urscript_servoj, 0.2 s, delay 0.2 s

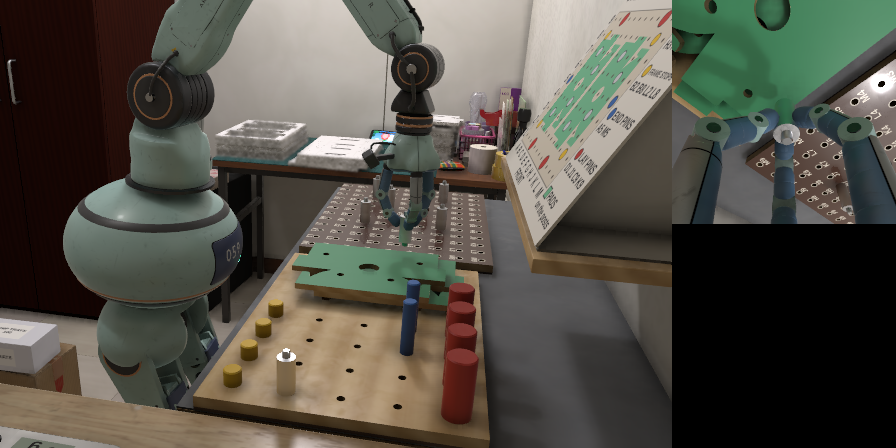R joints 9 23 113 0 39 -117, 442 -69 990, 0 -1 -100, -31 95 -1, 15, tips 0 -14 146, 14 9 146, -14 8 146. Torso joints 320. Base. Camera 500 -1054 1311, -17 93 -32, 98 19 3
servoj([0.1502, 0.4041, 1.9798, 0.0058, 0.6864, -2.0397])
rq_move(229)
set_thumb([0.000, -0.014, 0.146])
set_index([0.014, 0.009, 0.146])
set_middle([-0.014, 0.008, 0.146])
set_torso([0.320])
set_base([0.000, 0.000, 0.0000])

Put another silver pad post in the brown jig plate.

servoj([-0.0659, 0.4194, 1.9557, -0.0054, 0.6961, -1.8157])
rq_move(210)
set_thumb([0.000, 0.014, 0.128])
set_index([-0.020, -0.012, 0.116])
set_middle([0.021, -0.012, 0.116])
